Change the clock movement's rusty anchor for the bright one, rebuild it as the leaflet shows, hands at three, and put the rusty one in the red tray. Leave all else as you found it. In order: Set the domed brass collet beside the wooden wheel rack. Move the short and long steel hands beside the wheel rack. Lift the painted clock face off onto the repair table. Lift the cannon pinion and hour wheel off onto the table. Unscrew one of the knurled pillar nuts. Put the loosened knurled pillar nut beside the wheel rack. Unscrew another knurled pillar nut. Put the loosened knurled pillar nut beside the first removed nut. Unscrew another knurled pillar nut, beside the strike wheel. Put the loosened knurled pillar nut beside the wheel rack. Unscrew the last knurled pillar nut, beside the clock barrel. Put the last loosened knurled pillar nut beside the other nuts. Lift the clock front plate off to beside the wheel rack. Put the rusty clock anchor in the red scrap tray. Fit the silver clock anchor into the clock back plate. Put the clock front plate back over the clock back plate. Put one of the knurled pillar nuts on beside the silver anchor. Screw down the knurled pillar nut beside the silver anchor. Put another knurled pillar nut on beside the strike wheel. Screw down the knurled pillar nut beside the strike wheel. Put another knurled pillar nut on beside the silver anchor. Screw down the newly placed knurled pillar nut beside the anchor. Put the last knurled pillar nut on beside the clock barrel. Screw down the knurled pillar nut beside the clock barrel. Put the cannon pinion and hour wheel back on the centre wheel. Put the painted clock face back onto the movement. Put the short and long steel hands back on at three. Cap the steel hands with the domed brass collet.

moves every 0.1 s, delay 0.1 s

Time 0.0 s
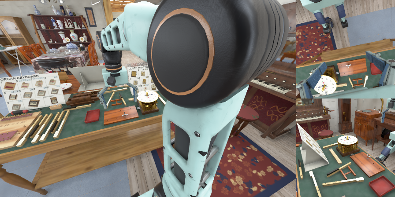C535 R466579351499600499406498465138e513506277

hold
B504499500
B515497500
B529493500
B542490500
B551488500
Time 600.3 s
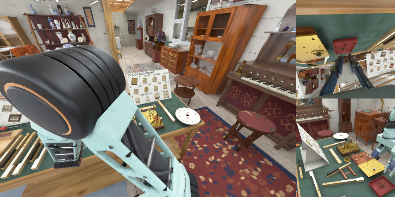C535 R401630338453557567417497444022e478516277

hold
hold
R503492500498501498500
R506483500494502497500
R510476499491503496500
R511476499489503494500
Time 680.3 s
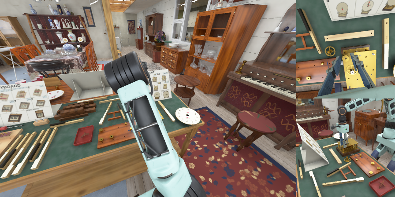C535 R486620396502600501588498548039e486526313

R500500500500469500500
R500500500500470500500
R500500500500470501500
R500500500500470501500
R500500500500469500500
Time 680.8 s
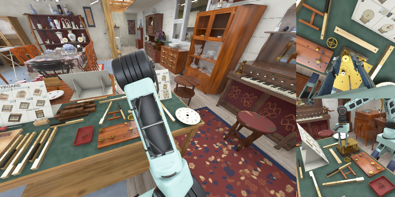C535 R486620396501600502552498585039e491524313

R500500500500470500500
R500500500500471500500
R501499500500470500500
R500500500500470500500
R500500501500470500500
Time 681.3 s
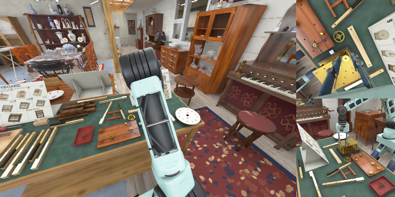C535 R487620396500600502490498600039e495523314

R500500500500470500500
R500500500500470500500
R499500500500470500500
R500500500500470500500
R500500500500470501500
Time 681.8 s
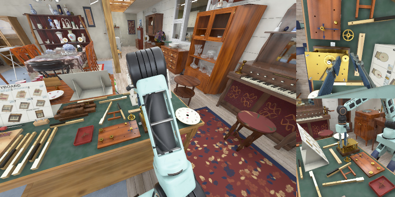C535 R487620396499600501442498581039e498522315

R500500500500470500500
R500500500500470500500
R500500500500470500500
R500500500500470500500
R499500500500470500500
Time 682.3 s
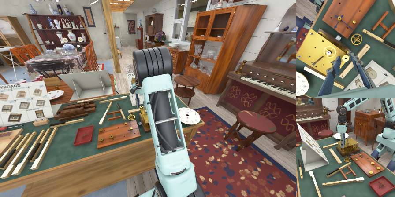C535 R488620397498600500405498531039e502522316

R500500500500473500500
R500500500500484500500
hold
hold
R501500500
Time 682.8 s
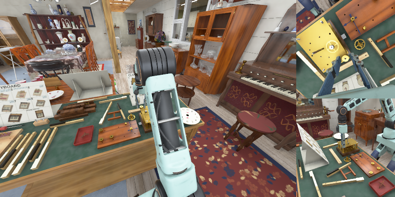C535 R487620397498600500400498499039e504522316

hold
hold
R500500499
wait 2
R500500500500500500461
hold
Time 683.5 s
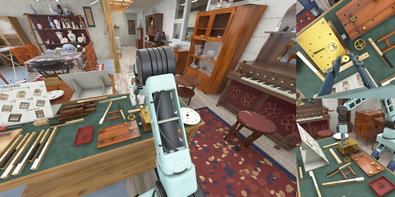C535 R488620397498600500400498499039e504522316

hold
hold
hold
hold
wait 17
R500500500500504500500
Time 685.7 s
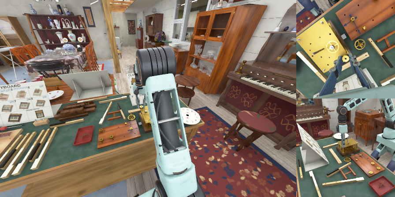C535 R488620397498600500400498499025e504522316

R500500500500518500500
R500500500500532500500
R500500500500538500500
R500500500500539500500
R500500501500539500500
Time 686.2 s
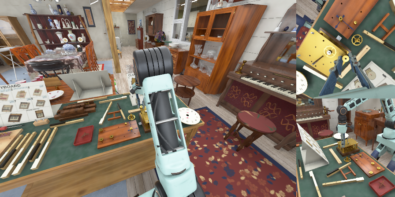C535 R488620397498600500406498533025e502522315

R500500501500539500500
R500500501500539500500
R500500500500539500500
R500500500500539500500
R500500500500539500500
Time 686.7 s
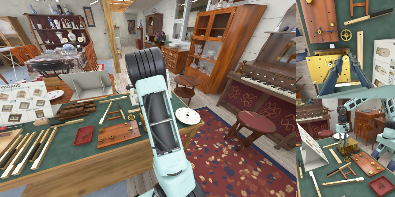C535 R487620396499600501460498592025e497522314

R500500500500539500500
R500500500500539500500
R500500500500539500500
R500500500500539500500
R500500500500539500500
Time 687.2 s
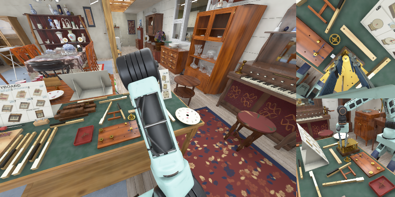C535 R487620396500600502526498597025e493524314

R500500500500539500500
R500500500500539500500
R500500500499539500500
R500500500499539500500
R500500500500539500500
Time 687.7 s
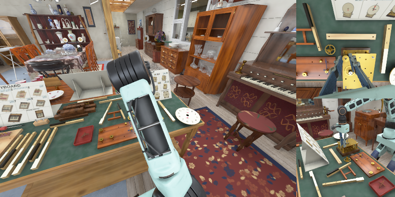C535 R486620396501600501588498547025e487525313

R500500500500535500500
R500500500500520500500
hold
R500500500500501500500
hold
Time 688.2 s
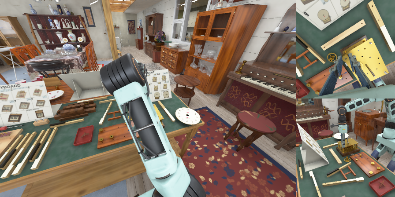C535 R486621397501600500600499501025e484527312

hold
R500500500500500500515
R500500500500500500514
hold
hold
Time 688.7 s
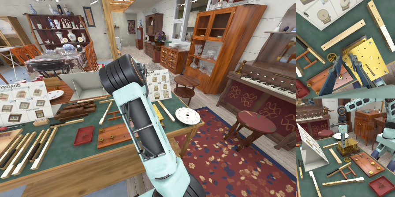C535 R486621397501600500600499500039e483527312

hold
hold
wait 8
R500500500500497500500
R500500500500486500500
R500500500500475500500
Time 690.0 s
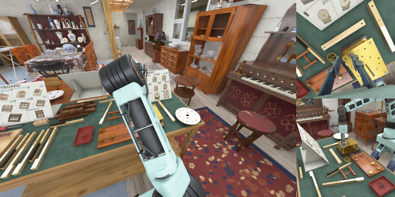C535 R486621397501600500600499502039e483527312

R500500500500470500500
R500500500500469500500
R500499499500470500500
R500500499500471500500
R500500500500470500500
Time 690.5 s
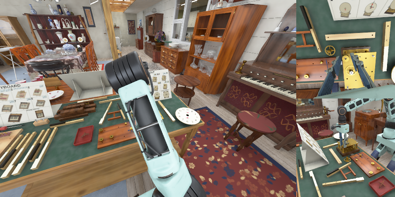C535 R486620396501600501585498553039e487525313

R501500501500470500500
R500500500500470501500
R500500500500470501500
R500500500500470500500
R500500500500470500500
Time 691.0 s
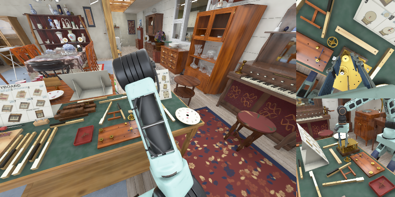C535 R486621396500600501542499591039e492524314

R499500500500470500500
R500500500500470500500
R499500500500470500500
R500500500500470500500
R500500500500469500500
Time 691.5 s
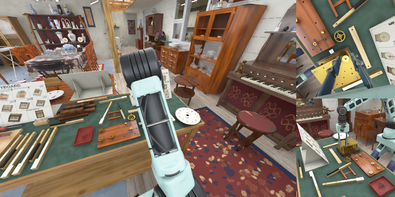C535 R487621396500600501491499600039e495523314

R501500500500470500500
R500500500500471500500
R500500500500470500500
R500500500500470501500
R501500500500470500500
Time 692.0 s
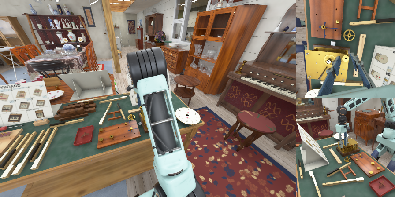C535 R487621396499600501433499574039e499522315

R500500499500469500500
R499500500500470500500
R501499500500470500500
R500500500500470500500
R500500500500473500500
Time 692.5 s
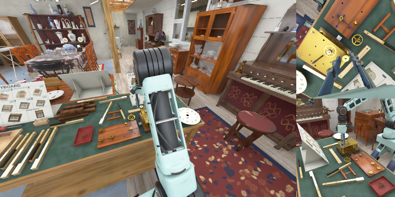C535 R488621397498600500405498531039e502522316

R500500500500484500500
R500500500500495500500
R500500500
hold
hold
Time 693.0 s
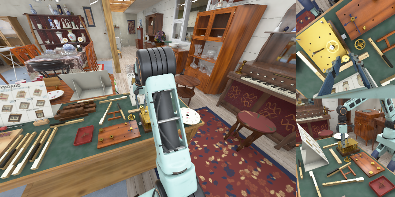C535 R488620397498600500400498499039e504522316

hold
hold
R500500500500500500461
hold
hold
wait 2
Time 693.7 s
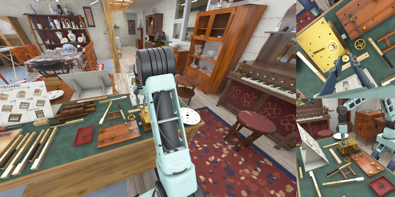C535 R488620397498600500400498500025e504522316

hold
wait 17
R500500500500504500500
R500500500500518500500
R500500500500532500500
R500500500500538500500
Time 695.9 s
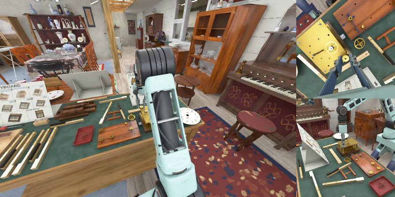C535 R488620397498600500400498506025e503522316

R500500500500539500500
R500500500500539500500
R500500500500539500500
R500500500500539500500
R500500500500539500500
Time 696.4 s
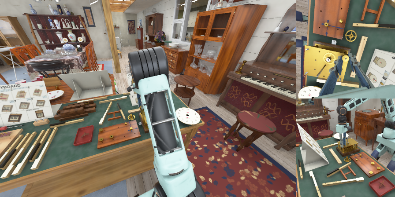C535 R487621396499600501435498576025e499522315

R500500500500539500500
R500500500500539500500
R500500500500539500500
R500500500500538500500
R500500500500539500500
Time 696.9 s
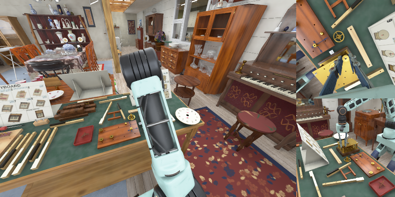C535 R487621396500600502504498600025e494523314

R500500500500539500500
R500500500500539500500
R500500500500539500500
R500500500500539500500
R500500500500538500500
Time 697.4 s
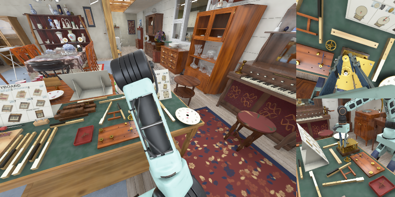C535 R486621396501600502566498575025e489524313

R500500500499538500500
R500500500499539500500
R501500500500535500500
R500500500500521500500
R500500500500507500500
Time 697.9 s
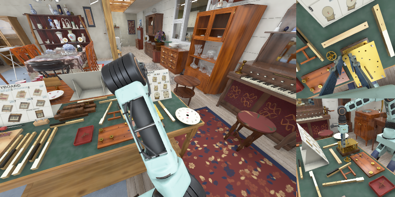C535 R486621397501600500599499512025e484527312

hold
hold
R500500500500500500514
hold
hold
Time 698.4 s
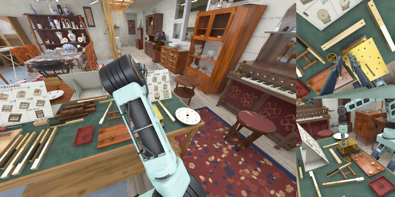C535 R486621397501600500600499500026e483527312

hold
hold
hold
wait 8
R500500500500497500500
R500500500500486500500
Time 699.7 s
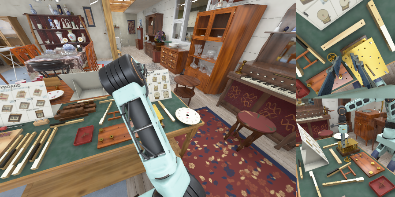C535 R486621397501600500600499500039e483527312

R500500500500475500500
R500500500500471500500
R500500500500470500500
R500500500500470500500
R500499500500470500500
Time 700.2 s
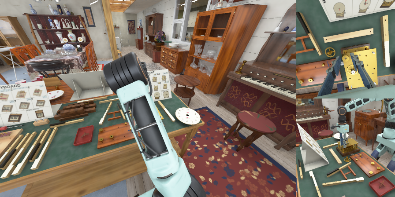C535 R486621396501600501590499543039e486526313

R500500500500470500500
R500500500500470500500
R500500500500470501500
R500500500500470500500
R501500500500470500500
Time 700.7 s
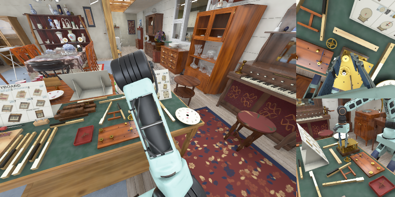C535 R486621396501600501557499582039e491524313

R500500500500470500500
R500500500500470500500
R500500500500471500500
R499500500500470501500
R500500500500470500500
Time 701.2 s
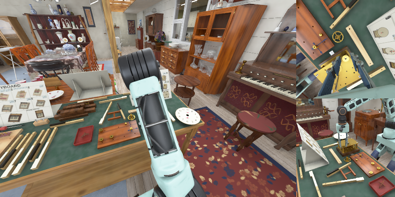C535 R487621396500600501503499600039e494523314

R500500499500470500500
R500500500500470500500
R500500500500471500500
R500500501500470500500
R500500500500470500500
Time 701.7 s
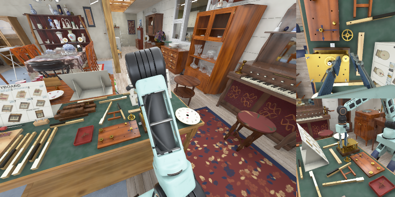C535 R487621396499600501442499582039e498522315

R500500500500470500500
R499500500500470500500
R500499500500470500500
R500499500500470500500
R501500500500470500500
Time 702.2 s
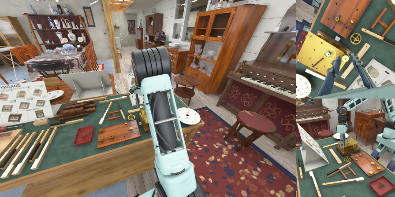C535 R487621397499600501407499537039e501522315

R501501500500473500500
R500500499500484500500
hold
R500500500
hold
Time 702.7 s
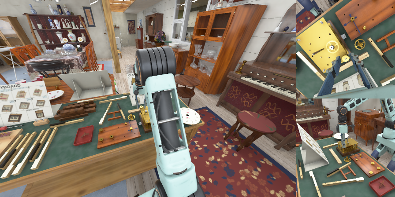C535 R488620397499600500400499500039e504522316

hold
hold
hold
R500500500500500500461
hold
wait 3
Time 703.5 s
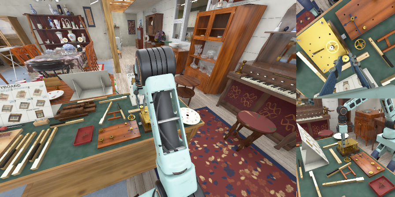C535 R488621397499600500400499500025e504522316

hold
hold
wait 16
R500500500500504500500
R500500500500518500500
R500500500500532500500
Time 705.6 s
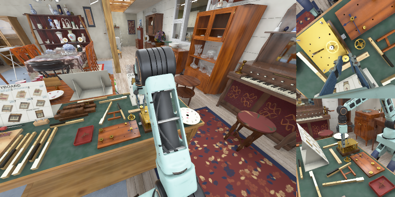C535 R488621397499600500400499503025e503522316

R500500500500538500500
R500500500500539500500
R500500500500539500500
R500500500500539500500
R500500500500539500500
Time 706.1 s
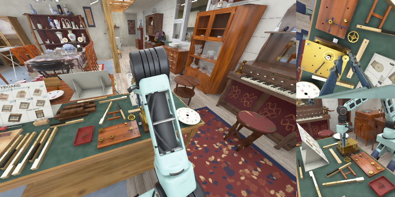C535 R487621396499600501424499565025e500522315

R500500500500539500500
R500500500500538500500
R500500500500539500500
R500500500500539500500
R500500500500539500500
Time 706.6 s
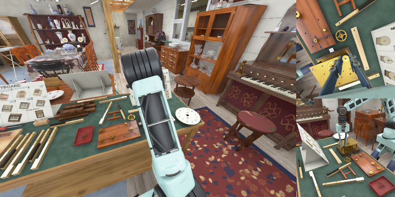C535 R487621396500600501481499598025e495523314

R500500500500539500500
R500500500500539500500
R500500500500539500500
R500500500500539500500
R500500500500539500500
